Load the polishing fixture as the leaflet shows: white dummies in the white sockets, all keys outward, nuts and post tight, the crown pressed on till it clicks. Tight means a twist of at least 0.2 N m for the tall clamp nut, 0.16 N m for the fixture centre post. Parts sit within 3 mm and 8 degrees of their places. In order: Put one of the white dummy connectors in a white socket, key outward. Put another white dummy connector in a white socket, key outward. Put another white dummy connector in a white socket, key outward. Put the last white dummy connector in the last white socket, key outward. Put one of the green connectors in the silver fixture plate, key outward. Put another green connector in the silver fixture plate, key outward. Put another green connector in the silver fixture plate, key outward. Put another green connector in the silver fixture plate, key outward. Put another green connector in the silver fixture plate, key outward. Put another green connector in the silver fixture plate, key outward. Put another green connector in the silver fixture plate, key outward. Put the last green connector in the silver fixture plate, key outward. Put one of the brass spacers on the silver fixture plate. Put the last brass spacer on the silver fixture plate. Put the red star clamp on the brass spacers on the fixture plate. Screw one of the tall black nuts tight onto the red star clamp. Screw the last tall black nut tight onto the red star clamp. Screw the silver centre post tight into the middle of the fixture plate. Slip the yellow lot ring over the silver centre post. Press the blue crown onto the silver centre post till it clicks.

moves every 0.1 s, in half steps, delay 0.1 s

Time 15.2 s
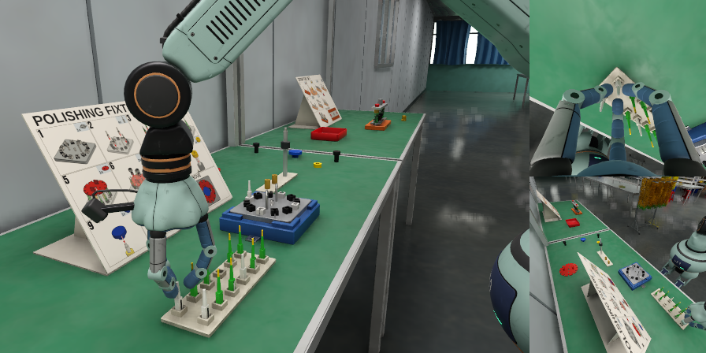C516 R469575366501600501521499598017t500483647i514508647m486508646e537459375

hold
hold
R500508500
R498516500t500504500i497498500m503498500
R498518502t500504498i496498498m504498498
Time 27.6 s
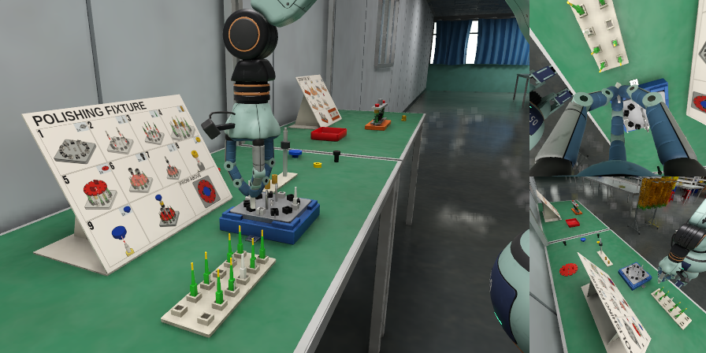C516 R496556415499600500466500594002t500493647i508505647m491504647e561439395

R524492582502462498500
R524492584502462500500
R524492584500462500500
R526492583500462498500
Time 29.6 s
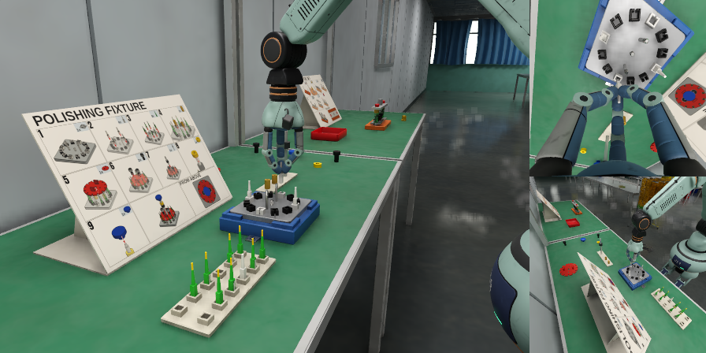C516 R510563462498600500410499543002t500493647i508505647m492505647e561447416

R502528500
R500518500
R500512500
R500512500
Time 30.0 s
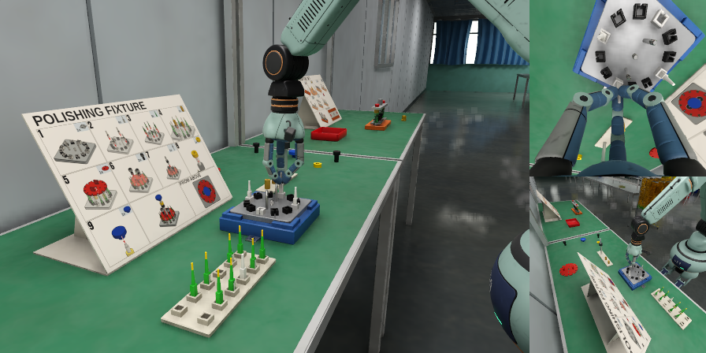C516 R510568462497600500409498542002t500493647i508505647m492505647e560449417

R500512500
R500510500500498500500
R500506500
hold
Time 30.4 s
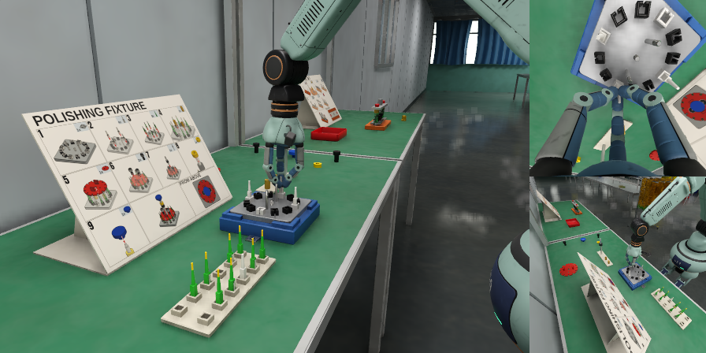C516 R510570462497600499409498541002t500493647i508505647m492505647e559450418

hold
Ri495499498m505499498
Rt500501500i498499499m502499499
Rt500499500i501501500m499501500
R500498500t500497500i503502500m497502500
R500486502t500494500i504503500m496503500
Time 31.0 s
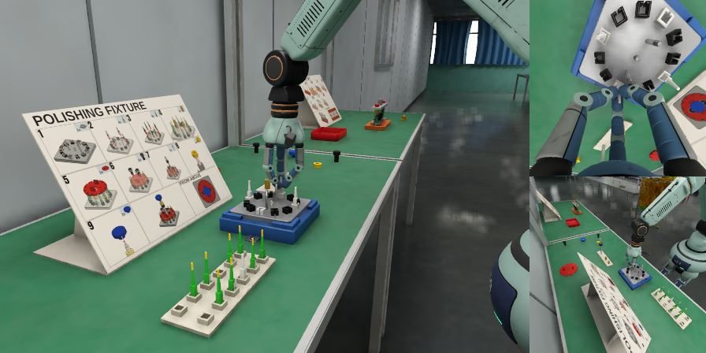C516 R510569462497600500409498541005t500492647i510505647m490505647e559450418

R498470498t500491500i506504500m494504500
R494454480500494500500t500494500i504502500m496502500
R486450458500488500500
R481472431500478500500
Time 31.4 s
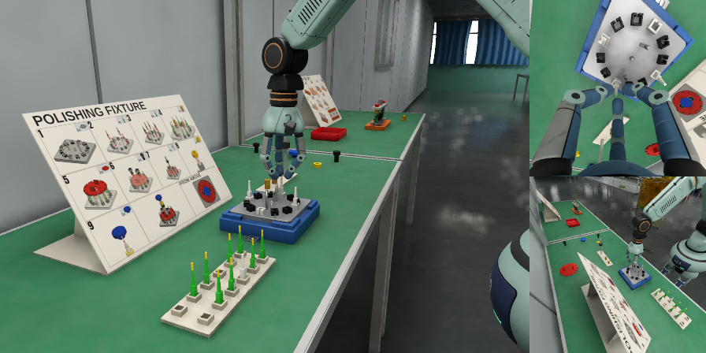C516 R508561457497600500407497537017t500484647i514508647m485508647e562445413

R477496412500470498500
R474508403500468498500
R475510401500468500500
R476512404500468500500
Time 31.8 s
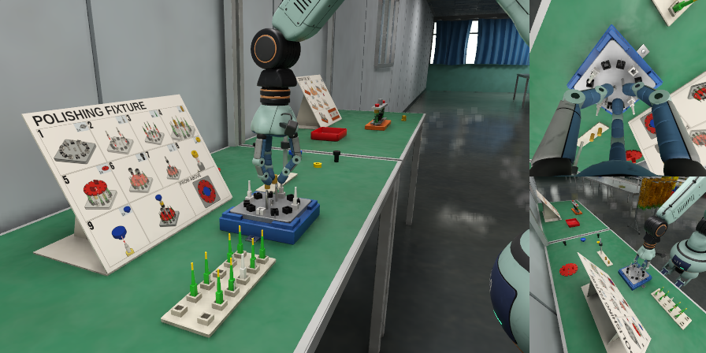C516 R503561437498600500401498515017t500484647i515508647m485508647e561442404

R478514404500468500500
R478512404500468498500
R478512404500468498500
R478512404498468500500
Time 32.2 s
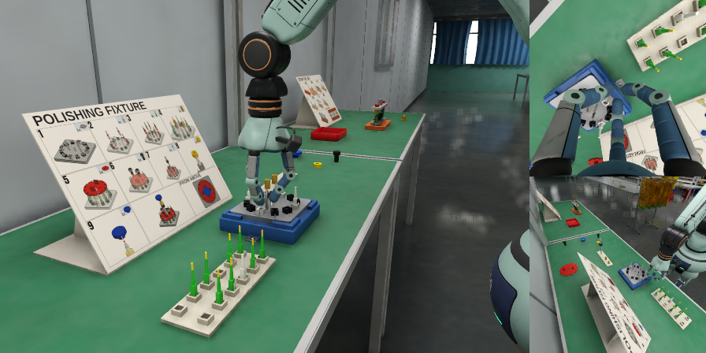C516 R498564416499600501400499490017t500484647i515508647m485508647e558441396

R478514404498468500500
R479512402500468500500
R480512404500468500500
R480522416498472500500
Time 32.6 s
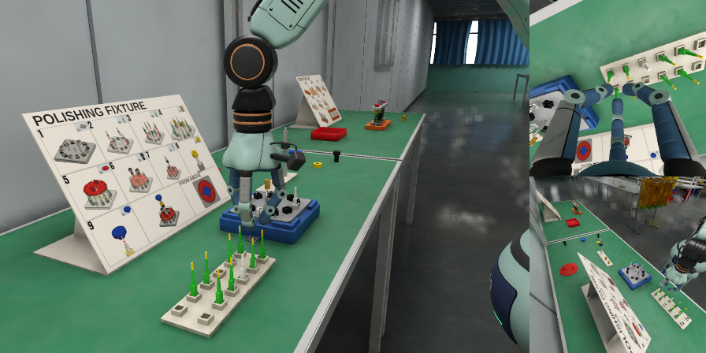C516 R494567395499600501406500466017t500484647i515508647m485508647e554442388

R481534433498478500500
R489540463498488500500
R496536489
R500520500
